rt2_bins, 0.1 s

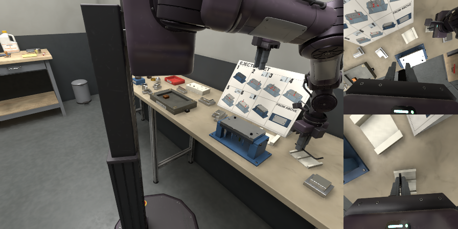R 591 -117 45, 0 1 -100, 100 10 0, 5. L 454 72 328, 0 0 -100, -2 -100 0, 26. Base. Camera -7 -592 510, 13 86 -49, 99 -15 1

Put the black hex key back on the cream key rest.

0 128 128 126 128 128 128 255 128 128 128 128 128 128 195 128 128 128
